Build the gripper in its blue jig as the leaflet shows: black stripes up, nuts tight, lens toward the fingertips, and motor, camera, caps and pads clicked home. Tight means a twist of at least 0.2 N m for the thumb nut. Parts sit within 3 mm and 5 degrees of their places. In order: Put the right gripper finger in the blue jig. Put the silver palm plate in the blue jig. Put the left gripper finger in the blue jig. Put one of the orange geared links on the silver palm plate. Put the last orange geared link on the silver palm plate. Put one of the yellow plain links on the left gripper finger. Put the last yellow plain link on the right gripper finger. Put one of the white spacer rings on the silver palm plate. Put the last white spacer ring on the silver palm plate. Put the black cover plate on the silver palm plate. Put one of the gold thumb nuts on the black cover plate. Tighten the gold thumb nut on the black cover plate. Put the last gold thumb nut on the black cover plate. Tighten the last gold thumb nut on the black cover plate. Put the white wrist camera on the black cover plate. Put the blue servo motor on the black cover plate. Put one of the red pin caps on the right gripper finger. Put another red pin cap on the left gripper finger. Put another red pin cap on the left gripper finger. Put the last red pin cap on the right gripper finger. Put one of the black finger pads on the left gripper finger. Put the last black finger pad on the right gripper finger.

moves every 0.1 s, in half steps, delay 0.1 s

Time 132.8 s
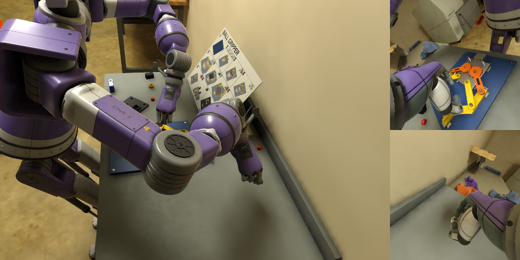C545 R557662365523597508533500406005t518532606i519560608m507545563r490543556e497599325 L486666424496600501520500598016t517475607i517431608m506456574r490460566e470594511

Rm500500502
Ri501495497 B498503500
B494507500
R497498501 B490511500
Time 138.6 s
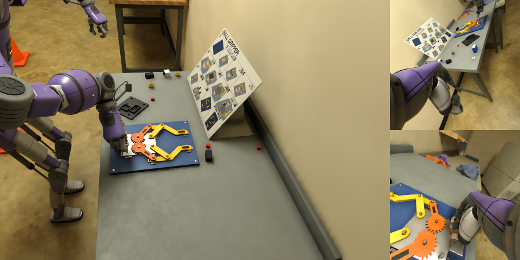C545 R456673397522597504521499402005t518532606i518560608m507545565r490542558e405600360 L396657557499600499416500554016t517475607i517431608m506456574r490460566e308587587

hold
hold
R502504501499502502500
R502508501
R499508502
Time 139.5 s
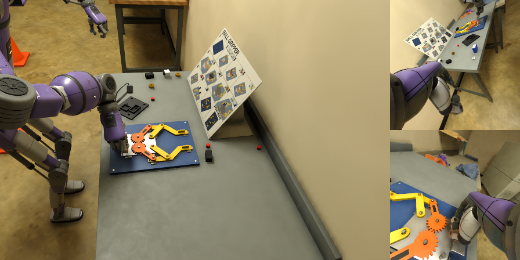C545 R457675397522598503521499402005t518532606i518560608m507545565r490542558e406601361 L396657557499600499416500554016t517475607i517431608m506456574r490460566e308587587

R502506501
hold
hold
R500500500
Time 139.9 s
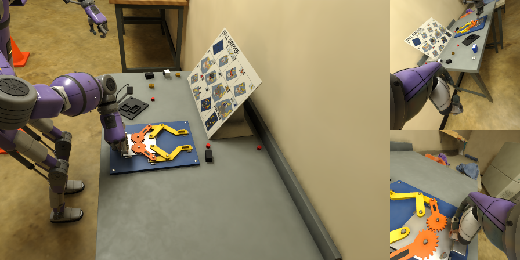C545 R457676397522598503521499402005t518532606i518560608m507545565r490542558e406601361 L396657557499600499416500554016t517475607i517431608m506456574r490460566e308587587

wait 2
R500506500
R500512500
R498516499
R498516499
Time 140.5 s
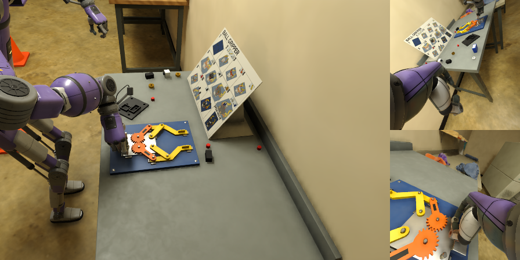C545 R457677397522598503521499402005t518532606i518560608m507545565r490542558e406602361 L396657557499600499416500554016t517475607i517431608m506456574r490460566e308587587

R500516500
R502516501
R502514501
R499510502
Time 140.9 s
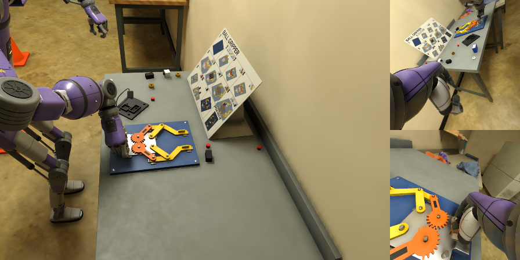C545 R457680397522598503521499402005t518532606i518560608m507545565r490542558e406603362 L396657557499600499416500554016t517475607i517431608m506456574r490460566e308587587

hold
hold
hold
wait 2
R500500500t500501499i501497499
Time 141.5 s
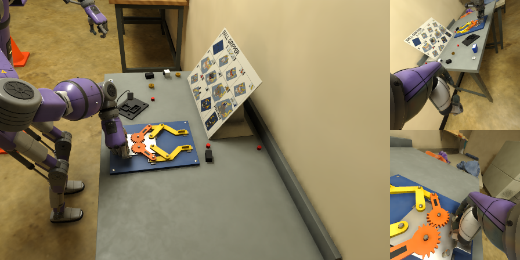C545 R457682397522598503521499402005t518532606i518560608m507545565r490542558e407604363 L396657557499600499416500554016t517475607i517431608m506456574r490460566e308587587

R500498500t499500500i500499500
Rt500499500i500501500
R500498500t500498500i500502499
Rt500497500i500502499
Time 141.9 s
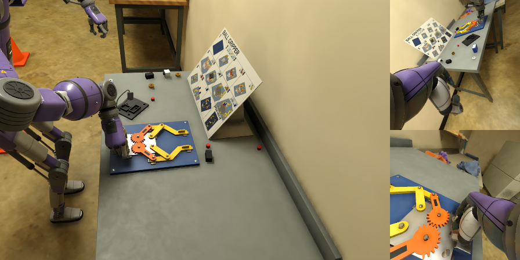C545 R457681397522598503521499402007t518532607i518561609m507545565r490542558e406604362 L396657557499600499416500554016t517475607i517431608m506456574r490460566e308587587

Rt500497500i500503500
Rt500494501i499506500m500499503r500499503
Rt499495500m500499505r500499505
Rm500499507r500499506
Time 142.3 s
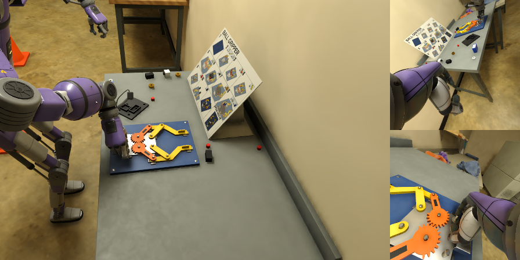C545 R457681397522598503521499402015t518525607i517567608m507544568r490541560e406604362 L396657557499600499416500554016t517475607i517431608m506456574r490460566e308587587

R500496500m500500506r500499505e504492501
R499480497
R499462502500498500500
R497458529501482503500t500501500m500500501r500500501
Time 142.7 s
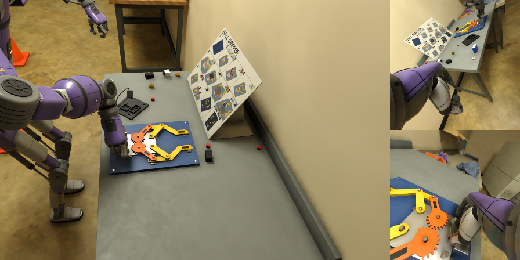C545 R457678397522598503521499402017t517524607i517568608m507544573r490540565e407602362 L396657557499600499416500554016t517475607i517431608m506456574r490460566e308588587

R499464559499462504500
R500480582499448504500
R499494598498438506500e526502525
R497500601497436505500e529502529
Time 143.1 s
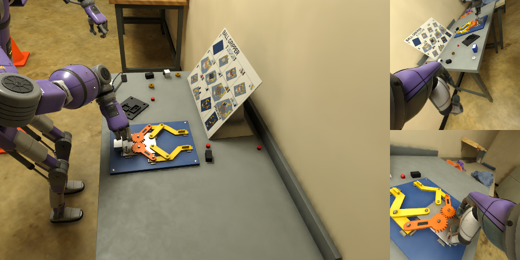C545 R456672411517598509550500413016t517525607i517568608m506544574r490540566e408601363 L396657557499600499416500554016t517475607i517431608m506456574r490460566e308588587

R492502601498434503500e528502531
R487502598498436503500
R485502601497434505500
R482500601496436502500e529500536
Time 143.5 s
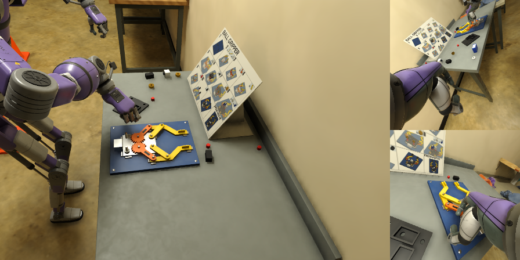C545 R453672436507599512589500454016t517525607i517568608m506544574r490540566e416602371 L396657557499600499416500554016t517475607i517431608m506456574r490460566e308587587

R481498600496434502500e529498539
R476498597496434502500e526498537
R471500594496436502500e525498538
R465500595497434501500e527496542
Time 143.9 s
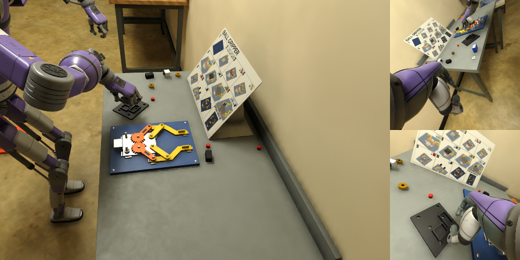C545 R448672456500599510600500496016t517525607i517568608m506544574r490540566e421602378 L396657557499600499416500554016t517475607i517431608m506456574r490460566e308587587

R461502594496434499500e526496547
R456498598496434499500e528494555
R455494595497436498500e527488560
R450496592497434498500e526486561
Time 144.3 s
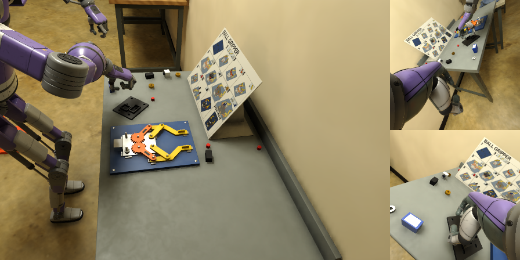C545 R438672476497600505589500545016t517525607i517568608m506544574r490540566e427600389 L396657557499600499416500554016t517475607i517431608m506456574r490460566e308587587

R451496587497436498500e524484564
R446498587497436498500e521484569
R444502583497438498500e516484573
R446510572499446497500e511490570
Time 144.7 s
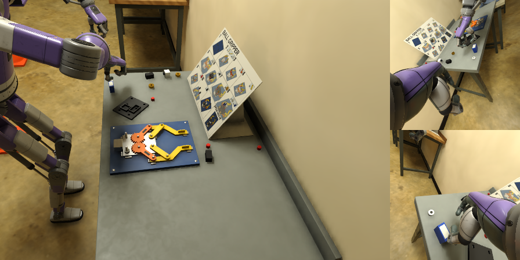C545 R427671496498600501556501583016t517525607i517568608m506544574r490540566e432597405 L396657557499600499416500554016t517475607i517431608m506456574r490460566e308588587

R455522556501458498500
R469526535500474500500
R486524514500488500500
R495516504
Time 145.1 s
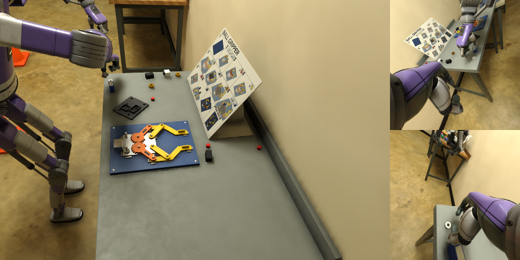C545 R418676506500600499532501595016t517525607i517568608m506544574r490540566e434597418 L396657557499600499416500554016t517475607i517431608m506456574r490460566e308587587

hold
R500500500500500500500
hold
hold
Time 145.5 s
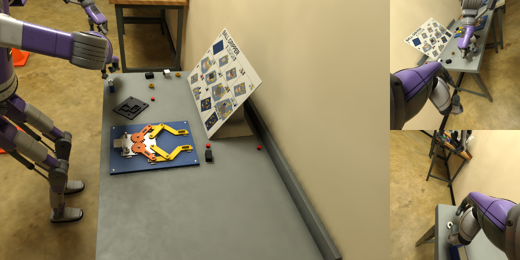C545 R418677507500600500531501595016t517525607i517568608m506544574r490540566e433598418 L396657557499600499416500554016t517475607i517431608m506456574r490460566e308587587

hold
R503518499
R506536499
R504538498
R501532498
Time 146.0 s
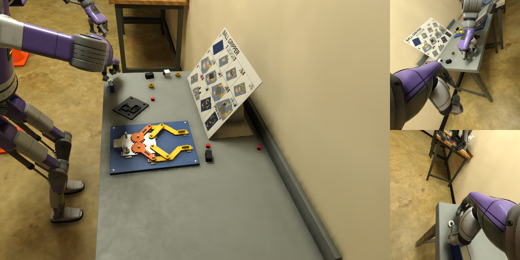C545 R418681506500600500531501595016t517525607i517568608m506544574r490540566e433601418 L396657557499600499416500554016t517475607i517431608m506456574r490460566e308587587

R501522498
R501516498
R503508499
R500504500
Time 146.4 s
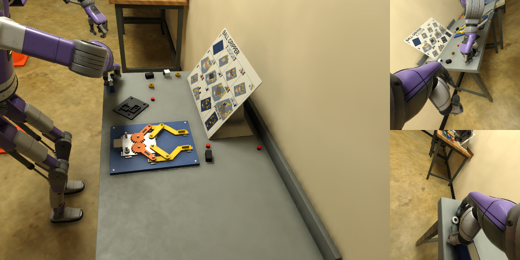C545 R419687506500600500531500595016t517525607i517568608m506544574r490540566e432605418 L396657557499600499416500554016t517475607i517431608m506456574r490460566e308587587

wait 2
Rt500503500i500498501
Rt501505500i501496501
hold
Ri500495500
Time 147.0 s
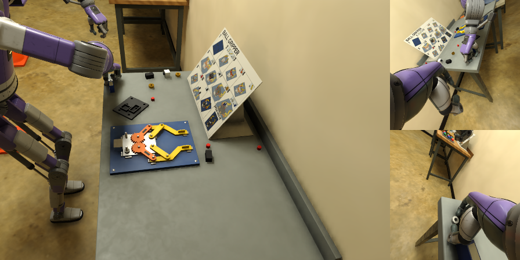C545 R419687506500600500531500595013t517527607i517566608m507544574r490540566e432605418 L396657557499600499416500554016t517475607i517431608m506456574r490460566e308587587

Rt500502500i500495500
Rt500502500i500495500
Rt500502500i501495501
Rt500500499i500499500
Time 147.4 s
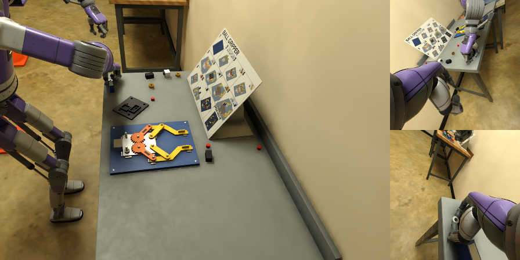C545 R419687506500600500531500595007t518531607i518561608m507544574r490540566e432605418 L396657557499600499416500554016t517475607i517431608m506456574r490460566e308587587

Rt500503498i500497498m500500498r500500498
Rt501506496i501495496m500500497r500500497
Rt501507497i501494497m500500497
Rt500507497i501492497m500500497r500500497
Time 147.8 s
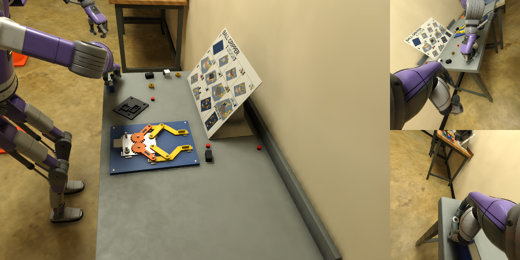C545 R419687506500600500531500595005t518532606i518560607m507544572r490540564e432606418 L396657557499600499416500554016t517475607i517431608m506456574r490460566e308587587

Rt500506498m500500497r500500497
Rm500500497
Rm500500497r500500497
hold
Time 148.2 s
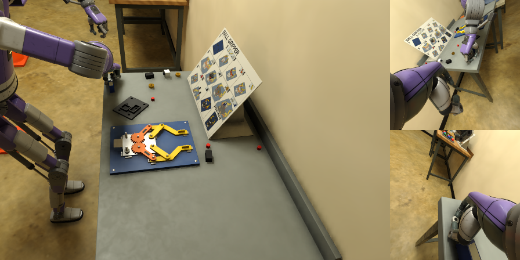C545 R419687506500600500531500595005t518532606i518560607m507544569r490540561e432605418 L396657557499600499416500554016t517475607i517431608m506456574r490460566e308587587

Rm500500497r500501497
hold
Rm500500497r500501498
R500500500
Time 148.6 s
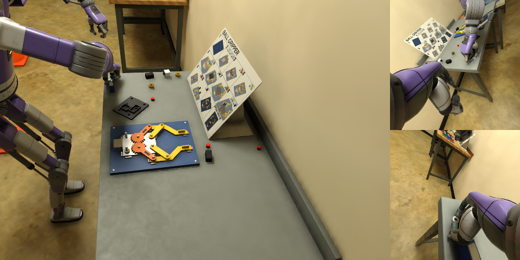C545 R419687506500600500531500595004t518533606i518560608m507544565r490541557e432605418 L396657557499600499416500554016t517475607i517431608m506456574r490460566e308587587

R500496500
R500488500m500501499r500502499
R500482500e504480501
R500476500
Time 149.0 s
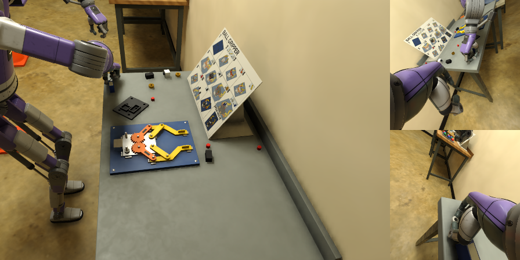C545 R419686506500600500531501595005t518532606i518560608m507544563r490542556e432605418 L396657557499600499416500554016t517475607i517431608m506456574r490460566e308587587

R499476502
R499484502
hold
hold
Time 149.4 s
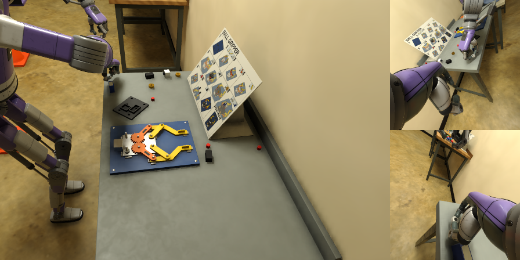C545 R419681506500600500531500595005t518532606i518560608m507545563r490543556e433601418 L396657557499600499416500554016t517475607i517431608m506456574r490460566e308587587

hold
R504484491500498500500
R510468478500496500500
R518462452500492500500
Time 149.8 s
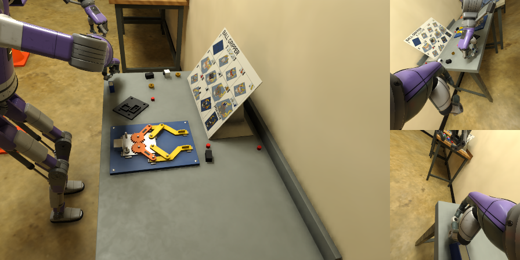C545 R419679505500600500530500595005t518532606i518560608m507545563r490543556e433600417 L396657557499600499416500554016t517475607i517431608m506456574r490460566e308587587

R526466426500488500500e499442430
R535478408500486500500e493438418
R542488395500484500500e484434417
R543494394500482500500e478434429
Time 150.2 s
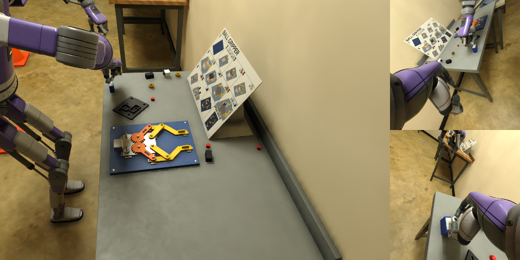C545 R426673488500600500521500598005t518533606i518560608m507545563r490543556e433588403 L396657557499600499416500554016t517475607i517431608m506456574r490460566e308588587

R543496397499482502500e476434443
R531500422499488502500e482448466
R521498447500492500500e489456488
R515500460499494502500e494466498
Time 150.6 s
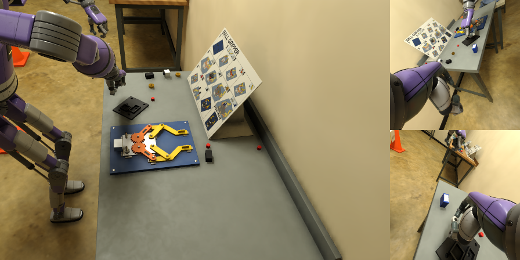C545 R434672468501600501510499600005t518533606i518560608m507545563r490543556e428573389 L396657557499600499416500554016t517475607i517431608m506456574r490460566e308587587

R516500462497496501500e492480487
R516500462498494499500e485504466
R515500457500492500500e474534439
R524502436500488500500e449578403
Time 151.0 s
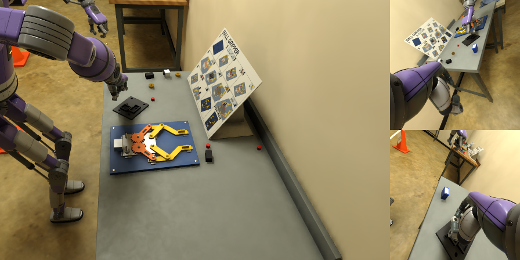C545 R437671460501600500506500600005t518533606i518560608m507545563r490543556e426572385 L396657557499600499416500554016t517475607i517431608m506456574r490460566e308587587

R534506410500484500500e430592393
R541500390500482500500t499506497i502492495
R540498387500482500500
R540496394501482498500
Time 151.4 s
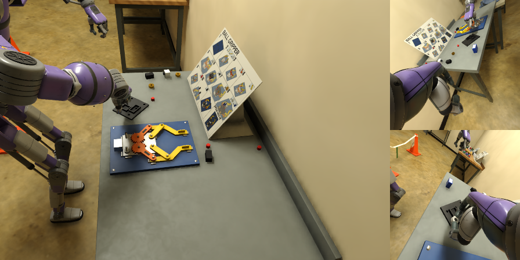C545 R446672437500600501493499600005t518533606i519560608m507545563r490543556e410589363 L396657557499600499416500554016t517475607i517431608m506456574r490460566e308587587

R539496399500482500500
R533502411500484500500e490502491
R528508427500488500500
R518514452498492499500
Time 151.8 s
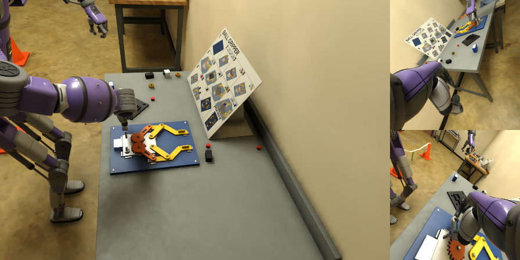C545 R453672417500600502482498598005t518533606i519560608m507545563r490543556e406590359 L396657557499600499416500554016t517475607i517431608m506456574r490460566e308588587

R508516477
R504514491497498501500
hold
hold
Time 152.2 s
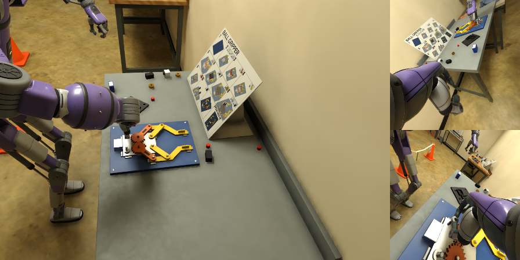C545 R455674414500600501479499598005t518533606i519560608m507545563r490543556e407591360 L396657557499600499416500554016t517475607i517431608m506456574r490460566e308588587

hold
hold
R500498500502500497500
R498498499
R498500499499500497500
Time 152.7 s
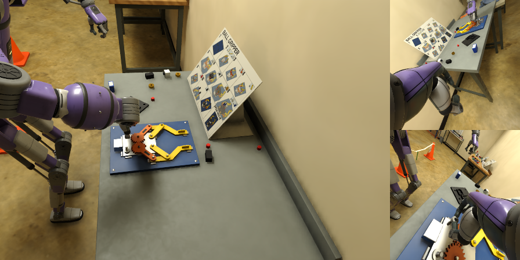C545 R455674414502600502479499598005t518533606i519560608m507545563r490543556e407591360 L396657557499600499416500554016t517475607i517431608m506456574r490460566e308588587

R500502500
R500504500
R498506499
R498506499
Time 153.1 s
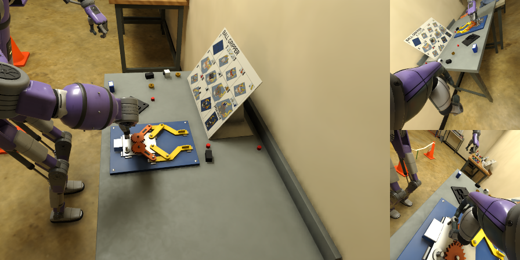C545 R455675414502600501479499598005t518533606i519560608m507545563r490543556e406592359 L396657557499600499416500554016t517475607i517431608m506456574r490460566e308588587

R501506498
hold
hold
hold
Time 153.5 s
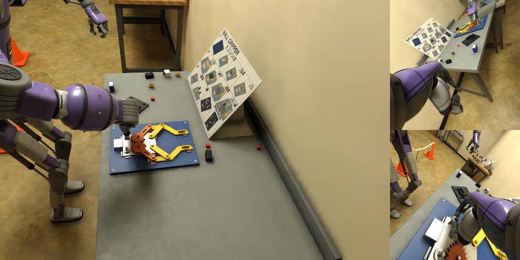C545 R455676414502600501479499598005t518533606i519560608m507545563r490543556e406592360 L396657557499600499416500554016t517475607i517431608m506456574r490460566e308588587

hold
Rt501505498i501491495
Rt501506498i501491496
hold
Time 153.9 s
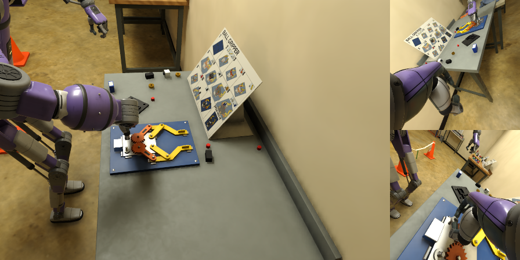C545 R455676414502600501479499598004t518533606i518559607m507545563r490543556e406592360 L396657557499600499416500554016t517475607i517431608m506456574r490460566e308588587

hold
R499508497
R499514497
R499516497
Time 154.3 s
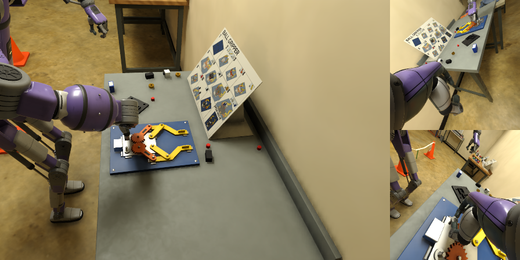C545 R455677414502600501479499598004t518533607i518559608m507545563r490543556e407592360 L396657557499600499416500554016t517475607i517431608m506456574r490460566e308588587

R499516497
R501516498
R501514498
R501512498
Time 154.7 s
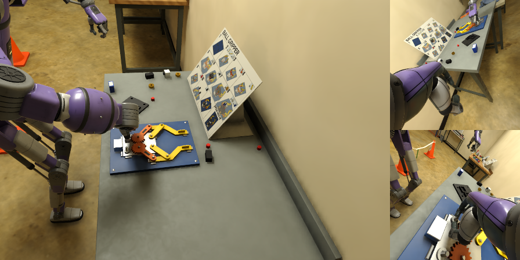C545 R455680414502600501479500598004t518533606i518559608m507545563r490543556e407594361 L396657557499600499416500554016t517475607i517431608m506456574r490460566e308588587

R499510497
hold
R499504497
hold
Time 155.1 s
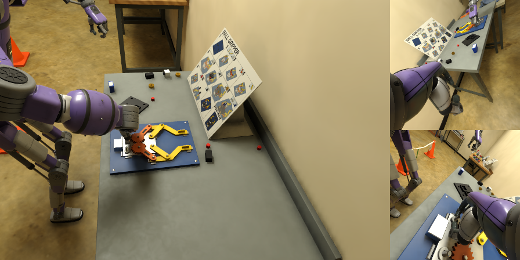C545 R455681414503600501479499598004t518533606i518560608m507545563r490543556e407594361 L396657557499600499416500554016t517475607i517431608m506456574r490460566e308588587

hold
hold
R501500498t500503499i501495497
R501498498t501500500i500499500
R501498498t500499500i500501500
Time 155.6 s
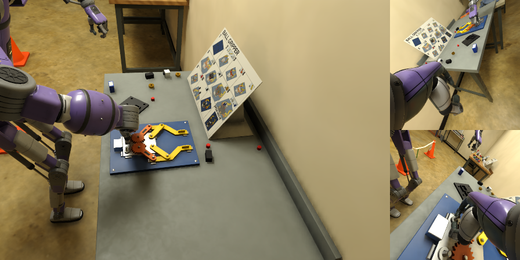C545 R455681413503600501479500598005t518533607i518560609m507545563r490543556e407594361 L396657557499600499416500554016t517475607i517431608m506456574r490460566e308588587

R501496498t500498501i500501500
R500488500t500497501i500502499
R499478502t500497500i500502499
R499462502t499494500i499507499m500499504r500498504
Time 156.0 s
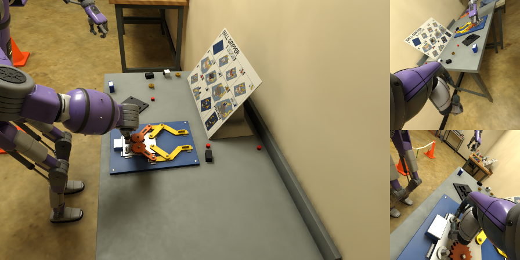C545 R455678413503600501480499598009t518530607i518563608m507545563r490543556e407593360 L396657557499600499416500554016t517475607i517431608m506456574r490460566e308588587

R502450501t499496500m500499506r500497506e490476491
R502450501t499497500m500500506r500497507e491476492
R500462500502500501500i500501500m500500506r500499506e493484493
R500482500t500500499m500500505r500500504
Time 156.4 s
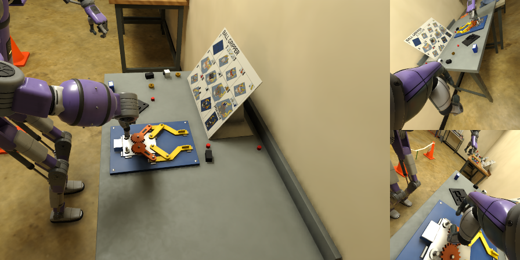C545 R455669414503600501479499598016t517526607i517569608m507544569r490540562e405590358 L396657557499600499416500554016t517475607i517431608m506456574r490460566e308587587

R500492500m500499504
Rr500500501
Rr500500501
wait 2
Rt500500501i500501502m499500501
Rt500494509i500508511m499501512
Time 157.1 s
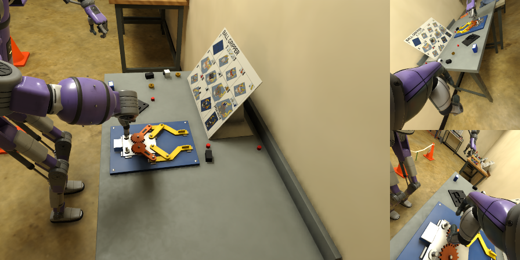C545 R455667413502600502479499598015t517526606i517569608m506543574r490540566e404589358 L396657557499600499416500554016t517475607i517431608m506456574r490460566e308587587

Rt502482517i501522517m498515535
Rt498469516i504531514m499537547
Rt498470507i506524505m501557537
Rt498481500m502543517
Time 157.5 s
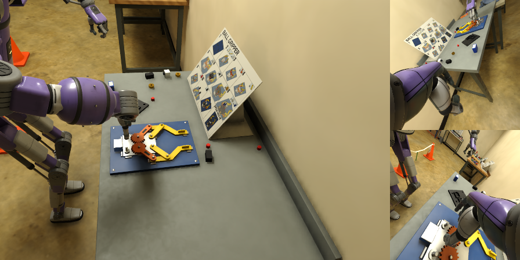C545 R455667413502600502479499598078t517497625i520601626m505577623r490540566e404589358 L396657557499600499416500554016t517475607i517431608m506456574r490460566e308587587

Rt499491498i503505499m501526502
Rt499496499m500512499
hold
hold
